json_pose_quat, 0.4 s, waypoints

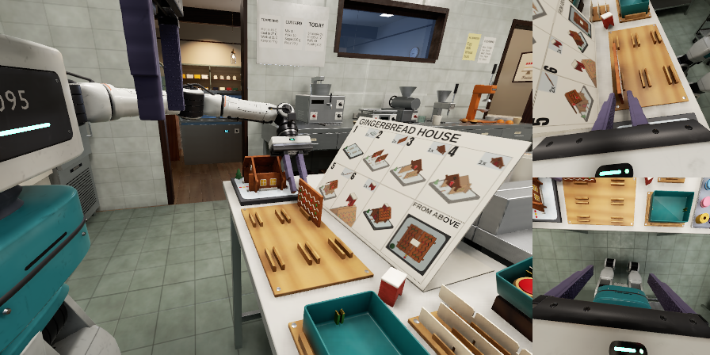R 303 36 1173, 0 0 -100, 0 -100 0, 128. L 590 328 923, 7 -64 -77, -99 -12 0, 27. Camera 382 -320 1193, 15 93 -33, 99 -16 2
{"right": {"position": [0.303, 0.036, 1.173], "rotation": [0.000, -1.000, 0.000, 0.000], "gripper": 0.128}, "left": {"position": [0.590, 0.328, 0.923], "rotation": [0.228, 0.702, -0.624, 0.256], "gripper": 0.027}}

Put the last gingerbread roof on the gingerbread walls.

{"left": {"position": [0.590, 0.329, 0.923], "gripper": 0.010}}
